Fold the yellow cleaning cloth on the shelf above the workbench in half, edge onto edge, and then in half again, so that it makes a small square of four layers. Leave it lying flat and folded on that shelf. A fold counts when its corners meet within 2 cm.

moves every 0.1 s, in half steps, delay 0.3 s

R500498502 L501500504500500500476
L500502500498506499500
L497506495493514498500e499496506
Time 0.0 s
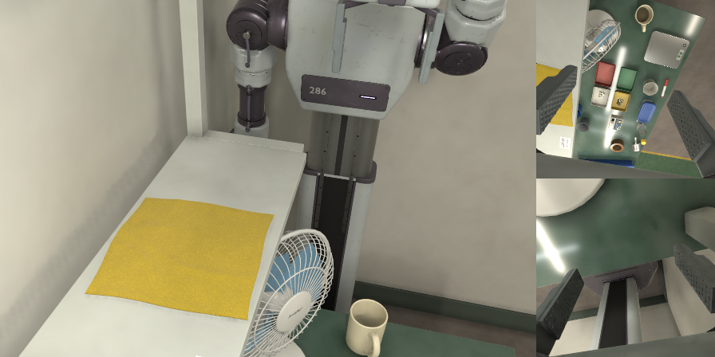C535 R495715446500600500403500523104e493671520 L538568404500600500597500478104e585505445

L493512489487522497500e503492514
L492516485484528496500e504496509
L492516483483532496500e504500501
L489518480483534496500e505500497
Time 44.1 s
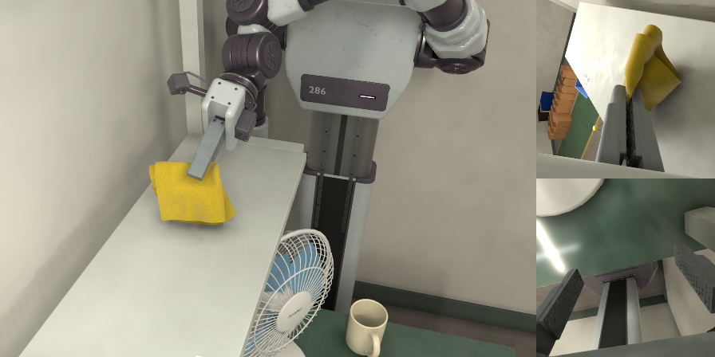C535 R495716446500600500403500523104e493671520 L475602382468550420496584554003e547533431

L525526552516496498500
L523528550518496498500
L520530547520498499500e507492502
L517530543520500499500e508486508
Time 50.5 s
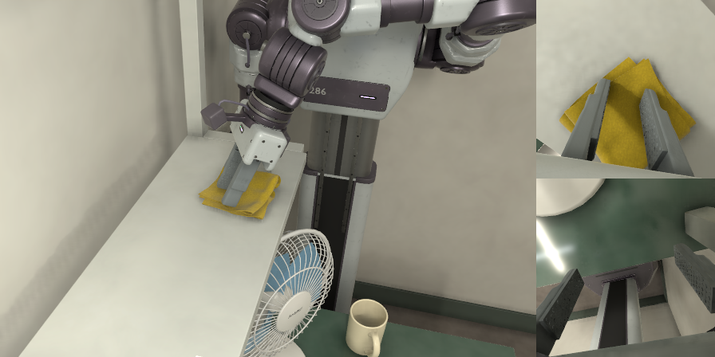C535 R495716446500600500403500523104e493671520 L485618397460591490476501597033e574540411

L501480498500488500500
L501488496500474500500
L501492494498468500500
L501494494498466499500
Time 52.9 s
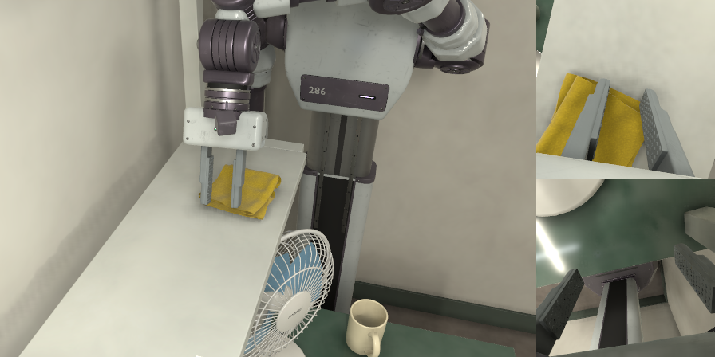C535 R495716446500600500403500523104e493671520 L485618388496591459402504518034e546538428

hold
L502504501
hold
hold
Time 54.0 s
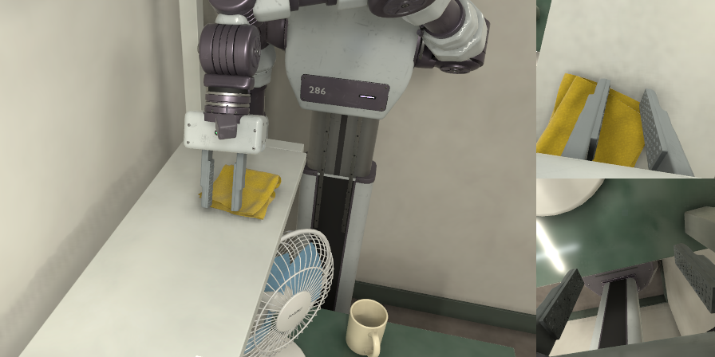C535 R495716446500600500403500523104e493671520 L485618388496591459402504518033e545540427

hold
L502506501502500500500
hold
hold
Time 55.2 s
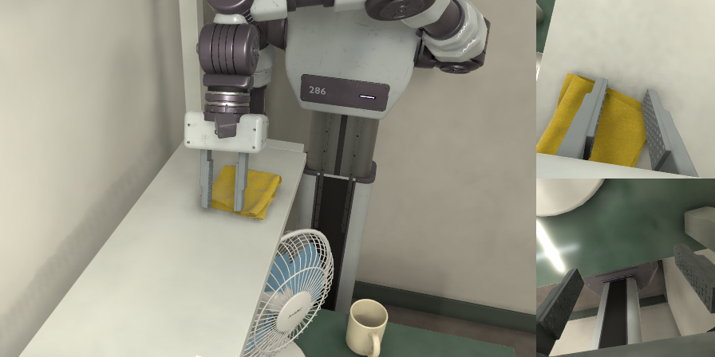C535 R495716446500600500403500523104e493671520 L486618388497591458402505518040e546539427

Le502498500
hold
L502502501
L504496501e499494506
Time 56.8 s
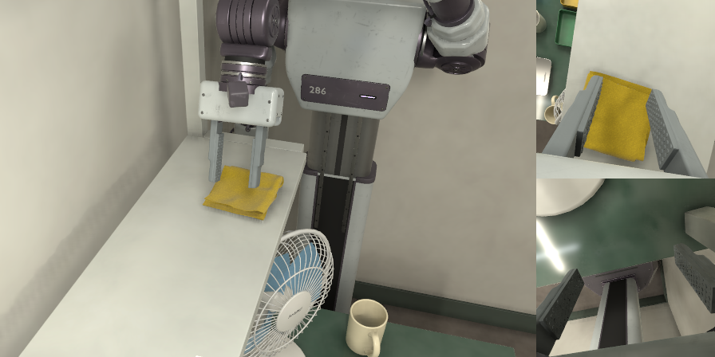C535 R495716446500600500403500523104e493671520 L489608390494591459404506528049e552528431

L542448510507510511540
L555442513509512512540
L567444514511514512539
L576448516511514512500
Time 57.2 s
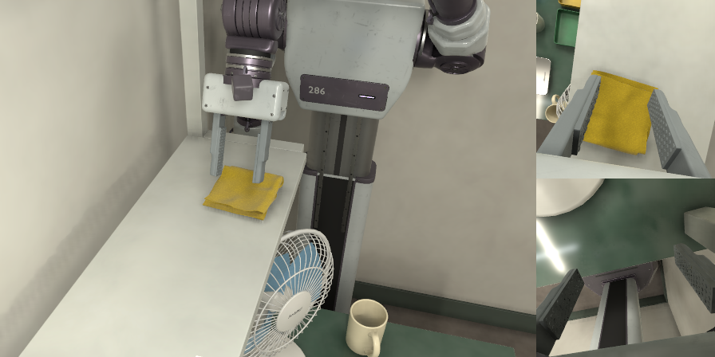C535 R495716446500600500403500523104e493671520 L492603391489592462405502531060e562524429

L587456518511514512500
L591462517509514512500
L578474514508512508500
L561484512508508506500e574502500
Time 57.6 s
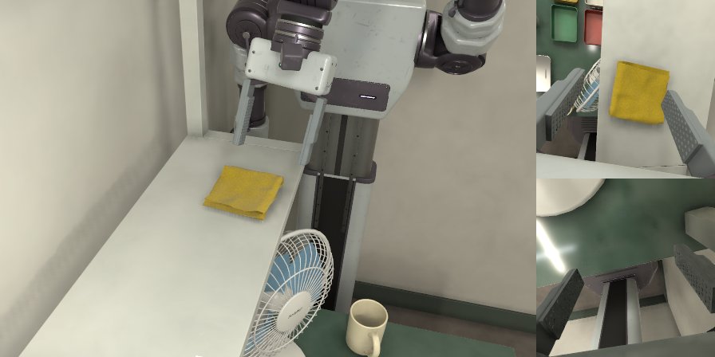C535 R495716446500600500403500523104e493671520 L506592394478593470409491540096e586519425

L531492509e540502503
hold
L497500503
hold
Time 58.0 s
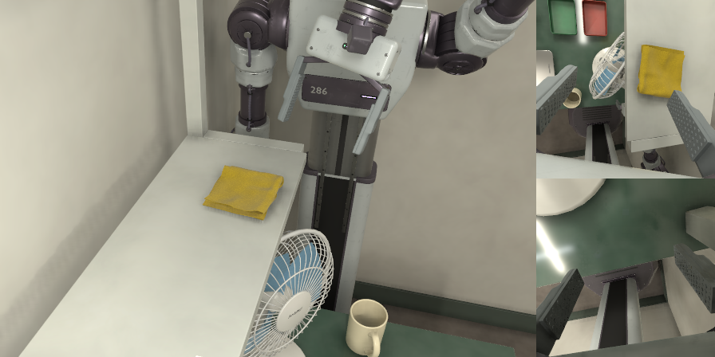C535 R495715446500600500403500523104e493671520 L522587396470592477413483546104e604519424

hold
hold
hold
hold
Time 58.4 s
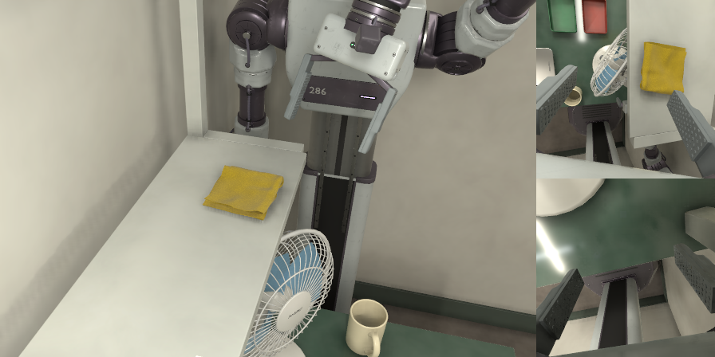C535 R495716446500600500403500523104e493671520 L521587396470593477413483546104e603519424

hold
hold
hold
hold
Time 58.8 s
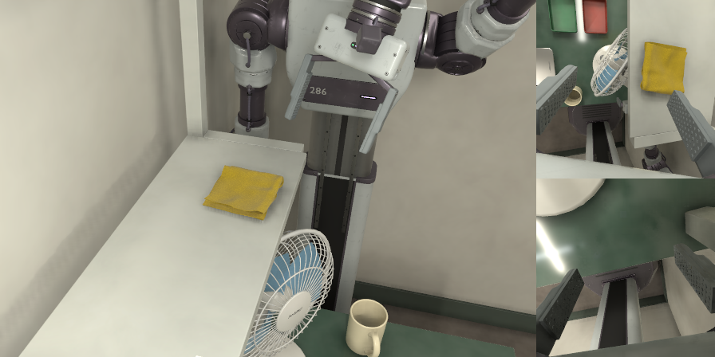C535 R495715446500600500403500523104e493671520 L522587396470593477413483546104e603519424

hold
hold
hold
hold
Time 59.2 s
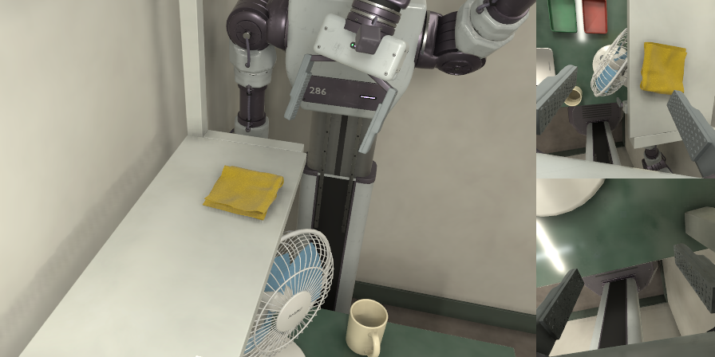C535 R495716446500600500403500523104e493671520 L521587396470593477413483546104e603519424

hold
hold
hold
hold
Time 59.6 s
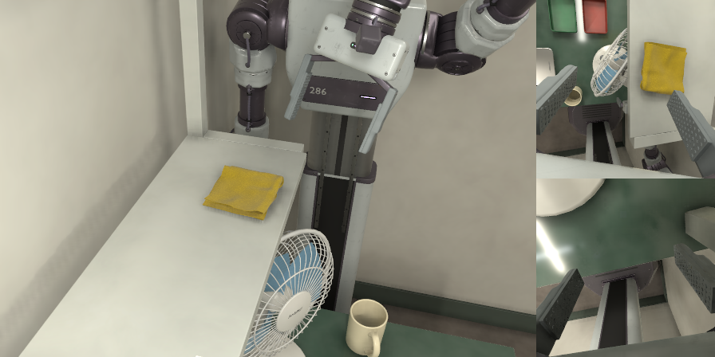C535 R495716446500600500403500523104e493671520 L521587396470593477413483546104e603519424

done
